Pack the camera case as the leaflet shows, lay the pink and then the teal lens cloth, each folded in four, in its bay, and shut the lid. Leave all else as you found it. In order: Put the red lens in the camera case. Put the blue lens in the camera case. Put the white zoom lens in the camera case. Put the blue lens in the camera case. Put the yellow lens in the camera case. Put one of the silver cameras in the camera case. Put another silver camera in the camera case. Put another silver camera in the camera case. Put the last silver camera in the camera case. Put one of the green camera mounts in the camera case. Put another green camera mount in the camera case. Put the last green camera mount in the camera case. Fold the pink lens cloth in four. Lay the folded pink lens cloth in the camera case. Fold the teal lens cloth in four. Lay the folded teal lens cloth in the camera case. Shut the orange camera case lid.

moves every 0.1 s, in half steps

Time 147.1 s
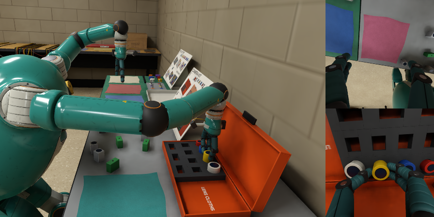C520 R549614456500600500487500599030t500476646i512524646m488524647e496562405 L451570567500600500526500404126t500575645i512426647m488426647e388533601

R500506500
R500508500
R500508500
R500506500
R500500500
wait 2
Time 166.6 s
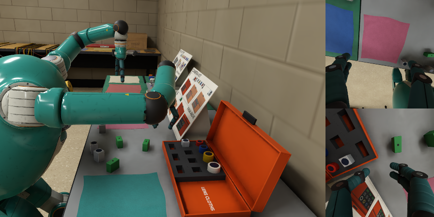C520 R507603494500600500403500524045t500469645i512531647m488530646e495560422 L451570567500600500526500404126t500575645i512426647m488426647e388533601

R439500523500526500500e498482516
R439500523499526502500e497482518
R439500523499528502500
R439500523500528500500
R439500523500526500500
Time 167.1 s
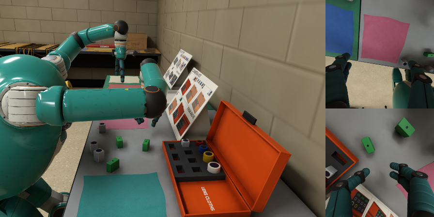C520 R488603501500600500414500551045t500469645i512531647m488530646e494557427 L451570567499600500526500404126t500575645i512426647m488426647e388533601

R439500523499526502500
R439498523499526502500
R439500523500526500500
R439500523500526500500
R441500524500528500500
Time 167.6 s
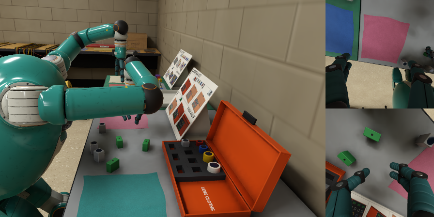C520 R471603507500600500429500571045t500469645i512531647m488530646e492558437 L451570567499600500526500404126t500575645i512426647m488426647e388533601

R441500524500528500500
R439500523500526500500
R439500523500526500500e481492542
R438500525500526500500e478490543
R438498525499526502500
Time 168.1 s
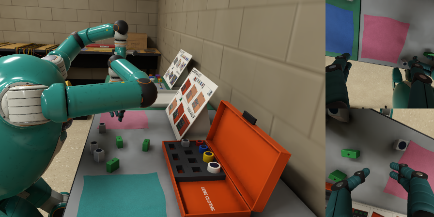C520 R454603514501600500450500587045t500469645i512531647m488530646e487556448 L451570567499600500526500404126t500575645i512426647m488426647e388533601

R444500523499526502500
R447500520500524500500
R452500517500520500500
R460500514500518500500
R470504511502514501500
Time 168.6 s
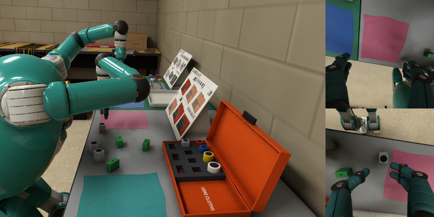C520 R440603519500600499470501595045t500469645i512531647m488530646e480556458 L451570567499600500526500404126t500575645i512426647m488426647e388533601

R477508510502510501500
R485514505500506500500
R495518502
R500516500
R500512500
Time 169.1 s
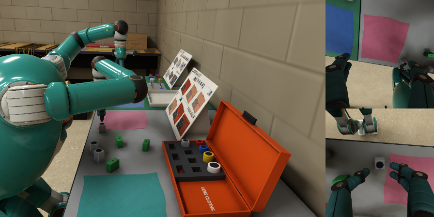C520 R436607521500600500475500597045t500469645i512531647m488530646e479558460 L451570567500600500526500404126t500575645i512426647m488426647e388533601

hold
R500502500
hold
hold
R500506500e501512503 Le504512500
R500514500
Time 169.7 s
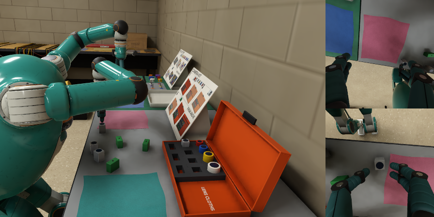C520 R436608521500600500475500597045t500469645i512531647m488530646e479559460 L451571567500600500526500404126t500575645i512426647m488426647e389534601

R500520500500498500500
R499526502
R498532499
R500530500
R500524500
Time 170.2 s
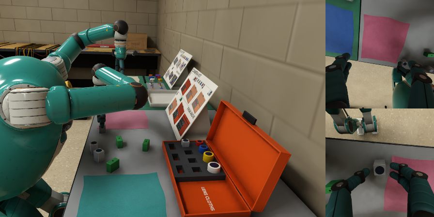C520 R436616521500600500474500597045t500469645i512531647m488530646e479564460 L451570567500600500526500404126t500575645i512426647m488426647e389534601

R500516500
R500508500
hold
hold
Rt500504500i500496500m500496500
Rt500505500i500495500m500495500
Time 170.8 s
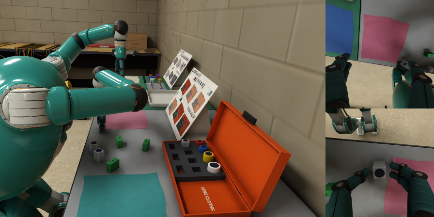C520 R436618521500600500474500596042t500470645i512529647m488529646e479565460 L451570567500600500526500404126t500575645i512426647m488426647e389534601

Ri500495500
Rt500505500i500495500m500495500
Rt500505500i500495500m500495500
Rt500505500i500495500m500495500
Rt500505500i500495500m500495500
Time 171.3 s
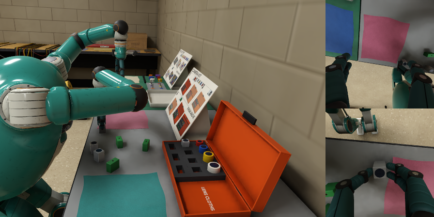C520 R436618521500600500474500597028t500477645i512522647m488522646e479565460 L451570567500600500526500404126t500575645i512426647m488426647e389534601

Rt500505500i500495500m500495500
Rt500501500i500499500m500499500
Rt500504499i500497499m500497499
Rt500507497i500495498m500495498
Rt500508497i500494498m500494498
Rt500509497i500493498m500494498
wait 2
R500498500
R500496500
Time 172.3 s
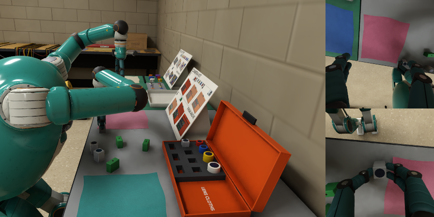C520 R436618521500600500474500597025t500479645i512521647m488521646e479565460 L451570567500600500526500404126t500575645i512426647m488426647e389534601

R500492500
R500492500
R500492500
R500494500
R500496500
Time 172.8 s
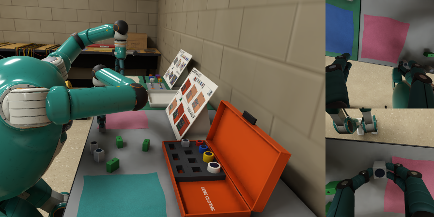C520 R436616521500600500474500597025t500479645i512521647m488521646e479564460 L451570567500600500526500404126t500575645i512426647m488426647e389534601

hold
hold
hold
R500496500
R500490500
R500484500
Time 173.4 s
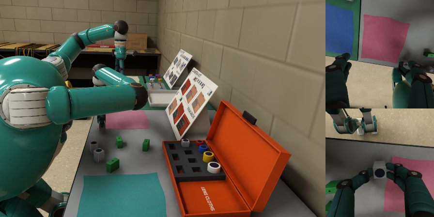C520 R436615521500600500474500597025t500479645i512521647m488521646e479564460 L451570567500600500526500404126t500575645i512426647m488426647e389534601

R500480500
R500472500
R500466500
R505466498
R511466494
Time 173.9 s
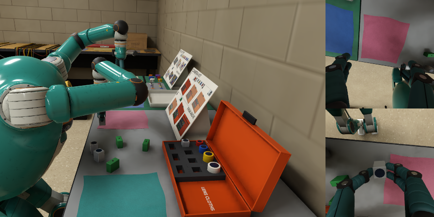C520 R437607521500600500474500597025t500479645i512521647m488521646e479559460 L451570567500600500526500404126t500575645i512426647m488426647e389534601

R524472488
R538480481500502500500
R550490473
R560498468500502500500
R565500466498504499500e530488447
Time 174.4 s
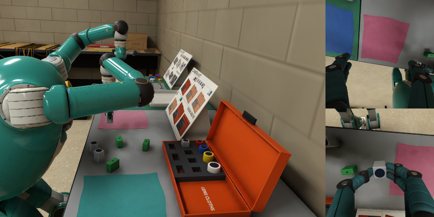C520 R448602515500600500475500597025t500479645i512521647m488521646e485558451 L451570567500600500526500404126t500575645i512426647m488426647e389534601

R565500466e526468446
R565500468500502500500e525476443
R563500467500502500500
R564500465500504500500
R565498466
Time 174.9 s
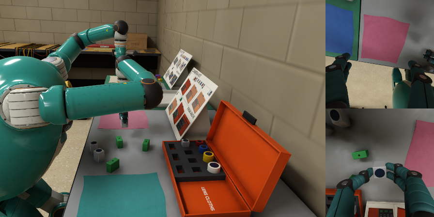C520 R464602506500600500478500597025t500479645i512521647m488521646e492554436 L451571567500600500526500404126t500575645i512426647m488426647e389534601

R565500466500502500500
R563500467
R563500467498502499500
R565500466498504499500
R565500466
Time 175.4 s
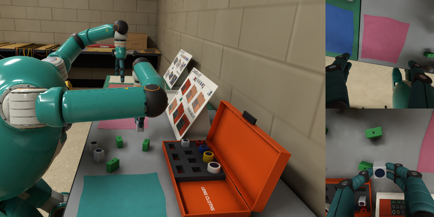C520 R484602496500600500480500598025t500479645i512521647m488521646e495556423 L451570567500600500526500404126t500575645i512426647m488426647e389534601

R565500466501502498500
R563500467501504498500
R563500467
R565500466500502500500e501494466
R565500466500502500500
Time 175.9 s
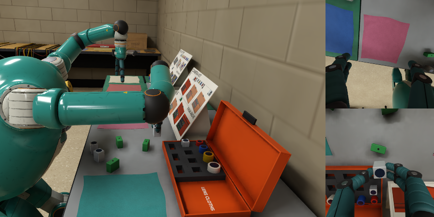C520 R500602487500600500482500598025t500479645i512521647m488521646e496556412 L451570567500600500526500404126t500575645i512426647m488426647e389534601

R563498467500502500500
R563500467500504500500
R565500466
R565500466499502497500
R560500468499502497500
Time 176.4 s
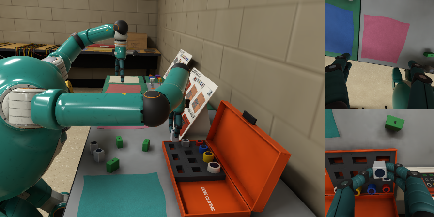C520 R520602476500600500485500599025t500479645i512521647m488521646e496556407 L451570567500600500526500404126t500575645i512426647m488426647e389534601

R554500472500502500500
R548502476500502500500
R539504479
R525512486501502498500
R514520493
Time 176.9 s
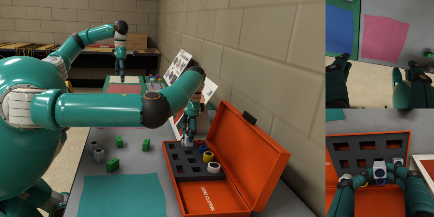C520 R532604470500600500487500599025t500479645i512521647m488521646e496556406 L451570567500600500526500404126t500575645i512426647m488426647e389534601

R505522498
R502522501
R500518500
R500510500
R500504500
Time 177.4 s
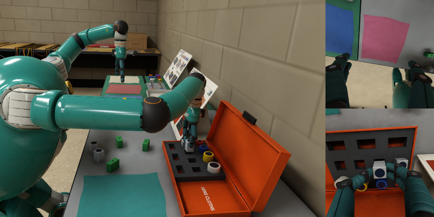C520 R533609470501600500487500599025t500479645i512521647m488521646e496559405 L451570567500600500526500404126t500575645i512426647m488426647e389534601

hold
hold
hold
R498500499
R498502499e501494498
R498504499
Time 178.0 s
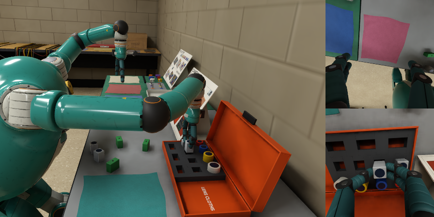C520 R532610470501600500487500599025t500479645i512521647m488521646e496559405 L451571567499600500526500404126t500575645i512426647m488426647e389534601

hold
R500502500
R500506500
R500508500
R500506500
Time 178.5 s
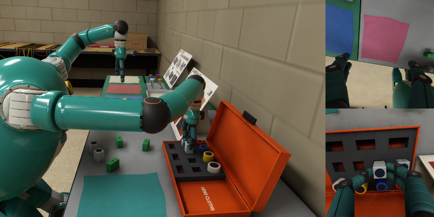C520 R532611470501600500487500599025t500479645i512521647m488521646e496559405 L451570567500600500526500404126t500575645i512426647m488426647e389535601

R498506499
R498508499
R501508498
R502508501
R500508500
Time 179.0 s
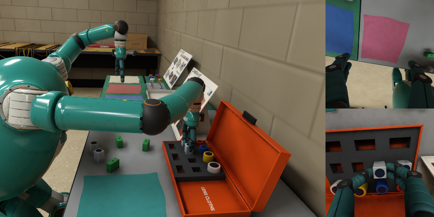C520 R532613470501600500487500599025t500479645i512521647m488521646e496560404 L451570567500600500526500404126t500575645i512426647m488426647e389535601

R500508500
R500508500
R500508500
R500508500
R500508500
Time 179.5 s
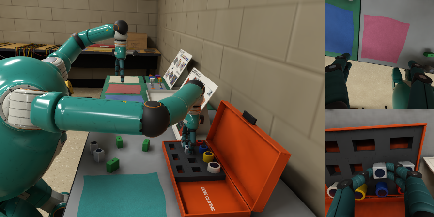C520 R532616470501600500487500599025t500479645i512521647m488521646e496561404 L451570567500600500526500404126t500575645i512426647m488426647e389535601

R500506500
R500506500
R500508500
R500500500
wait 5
Rt500507498i500495499m500495499
Rt500503499i500498499m500498499
Rt500499500i500501500m500501500
Rt500498500i500502500m500502500
Rt500497500i500503500m500503500
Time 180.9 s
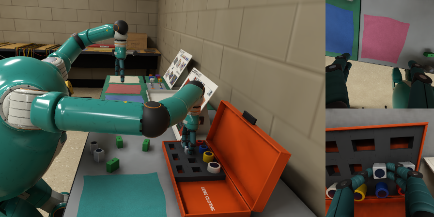C520 R532616470501600500487500599029t500477645i512522647m488523646e496562404 L451570567500600500526500404126t500575645i512426647m488426647e389535601

Rt500497500i500503500m500503500
Rm500502500
Ri500502500
Rt500499500
hold
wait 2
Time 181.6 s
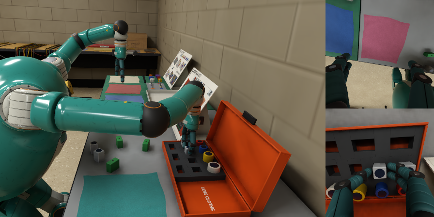C520 R532616470501600500487500599034t500474645i512525647m488524646e496562404 L451570567500600500526500404126t500575645i512426647m488426647e389535601

R500492500
R500484500
R500474500
R500466500m500501500
R500464500
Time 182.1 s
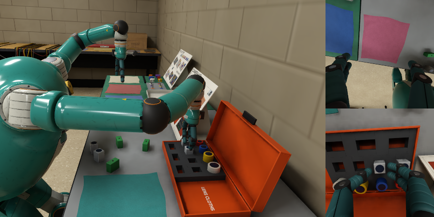C520 R532610470501600500487500599034t500474645i512525647m488525646e496559404 L451570567500600500526500404126t500575645i512426647m488426647e389535601

R500466500
R502472501
R500480500
R500490500
hold
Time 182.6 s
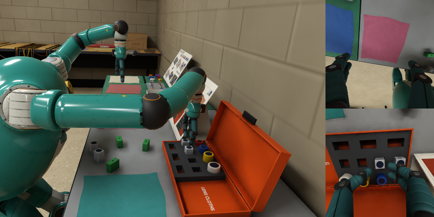C520 R533604470501600500487500599034t500474645i512525647m488525646e496556405 L451570567500600500526500404126t500575645i512426647m488426647e389535601

hold
hold
B493495500
B482487499
B472479499
B468476499
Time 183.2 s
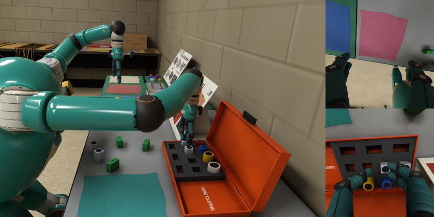C520 R527604463500600500487500599034t500474645i512525647m488525646e490556398 L446571560499600500526500403126t500575645i512426647m488426647e384535594

B471479499
B481486500
R502502505499500502500
hold
hold
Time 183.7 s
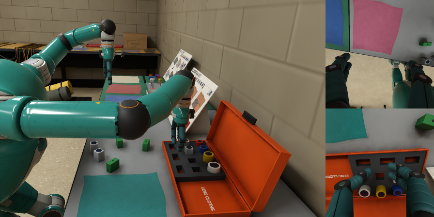C520 R520604454500600500487500599034t500474645i512525647m488525646e484556390 L439570551500600500526500403126t500575645i512426647m488426647e377535585

hold
hold
hold
hold
hold
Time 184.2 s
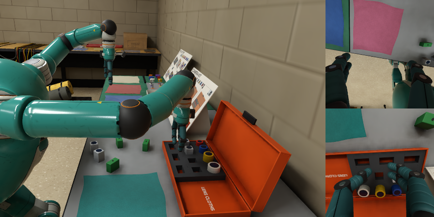C520 R521604454500600500487500599034t500474645i512525647m488525646e484556390 L440570552500600500526500403126t500575645i512426647m488426647e378535586

hold
R496500500t500495500i500505500m500505500
R488500502
R479500504500498500500t500495500
R471500508
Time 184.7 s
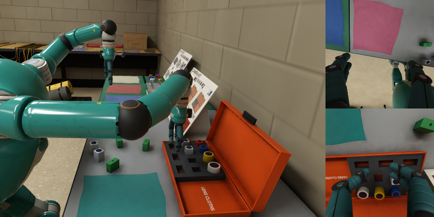C520 R517604455500600500487500599044t500469646i512530647m488530646e484557389 L440570552500600500526500403126t500575645i512426647m488426647e378535586

R460500510500496500500i500501500
R450500512
R441500513500496500500
R431500515499494502500
R427500516499494502500
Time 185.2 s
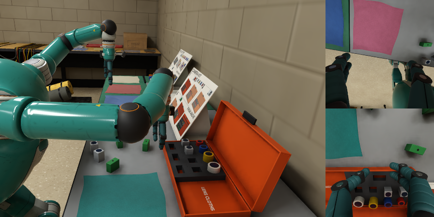C520 R501604459500600500482500598045t500468646i512530647m488530646e484558387 L440570552500600500526500403126t500575645i512426647m488426647e378535586

R426500518500494500500
R428500518500496500500e500496504
R428500518499496502500e501492509
R429498517499494502500
R427500516501494503500
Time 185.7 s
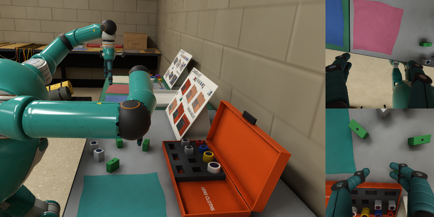C520 R481604464500600500477500597045t500468646i512530647m488530646e484557389 L440570552500600500526500403126t500575645i512426647m488426647e378535586

R427500516502494501500
R429500517500494500500
R428500518499494502500
R428500518499496502500
R426498518500496500500
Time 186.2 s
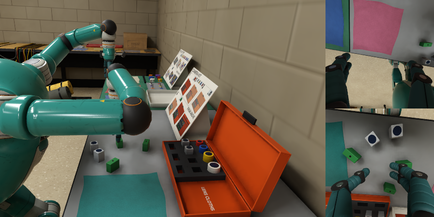C520 R461604469500600500473500596045t500468646i512530647m488530646e484557397 L440570552499600500526500403126t500575645i512426647m488426647e378535586

R427500516500494500500
R429500517499494502500
R431500517499494502500
R436500515500494500500
R446502511
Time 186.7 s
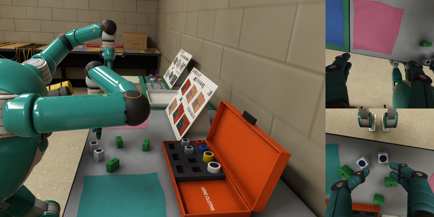C520 R443604473500600500468500595045t500468646i512530647m488530646e483557411 L440570552499600500526500403126t500575645i512426647m488426647e378535586

R465508507
R483516504
R495516502501498503500e500506500
R499512502
R500506500500500500500
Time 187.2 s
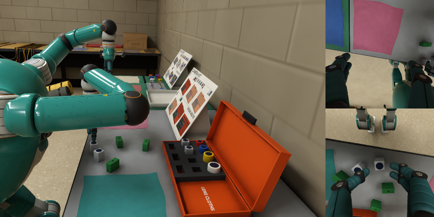C520 R438608474500600500467500594045t500468646i512530647m488530646e482558414 L440570552499600500526500403126t500575645i512426647m488426647e378535586

hold
hold
R502506501
R502514501500498500500
R502522501
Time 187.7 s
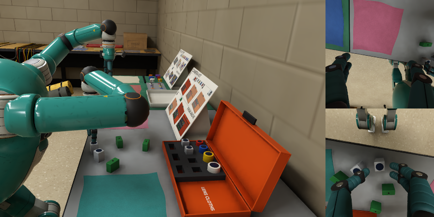C520 R438610474500600500466500594045t500468646i512530647m488530646e482559414 L440570552500600500526500403126t500575645i512426647m488426647e378535586

R502528501500496500500
R500530500
R500530500
R500524500
R500518500
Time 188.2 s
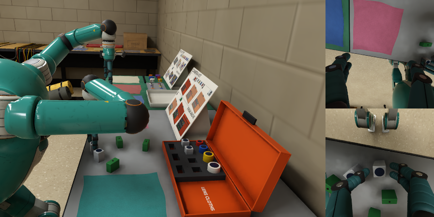C520 R439617474500600500465500594045t500468646i512530647m488530646e482564414 L440570552500600500526500403126t500575645i512426647m488426647e378535586

hold
R500502500
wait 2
Rt500505500i500495500m500495500
hold
Rt500505500i500495500
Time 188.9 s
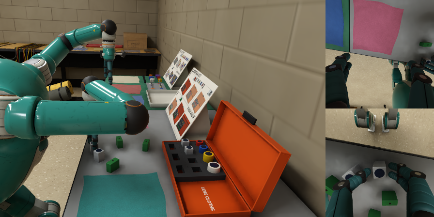C520 R439618474500600500465500594037t500472646i512526647m488526646e482565414 L440570552500600500526500403126t500575645i512426647m488426647e378535586

Rt500505500i500495500m500495500
Rt500505500i500495500m500495500
Rt500505500i500495500m500495500
Rt500505500i500495500m500495500
Rt500501500i500495500m500495500
Rt500502499i500498499m500499499
Rt500506498i500496499m500497499
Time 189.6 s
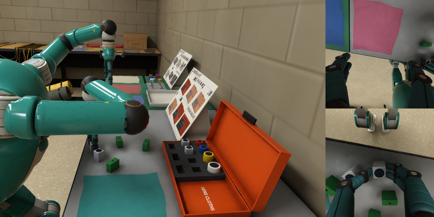C520 R438618474500600500465500594026t500477646i512520647m488520647e482565414 L440570552500600500526500403126t500575645i512426647m488426647e378535586

Rt500509497i500495498m500496498
hold
Ri500494498m500494498
hold
Rt500508498
hold
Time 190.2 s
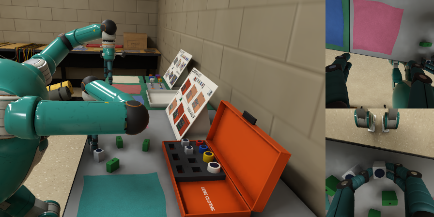C520 R439618474500600500465500594025t500478645i512520647m488521646e482565414 L440570552500600500526500403126t500575645i512426647m488426647e378535586

hold
R500498500
R500496500
R500492500
R500492500
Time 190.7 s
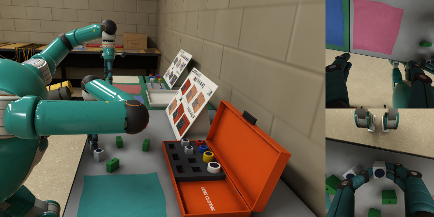C520 R438617474500600500465500594025t500479645i512520647m488521646e482564414 L440570552500600500526500403126t500575645i512426647m488426647e378535586

R500494500
R500494500
hold
hold
hold
R500494500
